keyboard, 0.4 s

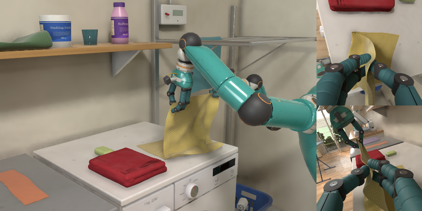R 221 263 1307, -82 13 -56, -53 18 83, 0, tips 0 -6 146, 12 5 147, -12 7 148. L 58 275 1146, -19 95 24, -61 -30 73, 0, tips 0 5 147, 12 -5 147, -12 -4 148. Camera 1317, 0 23 97, 100 0 0

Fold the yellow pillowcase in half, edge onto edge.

R> d38 r32 s38 i9 q7 j11 L> d38 r31 s38 i5 j4
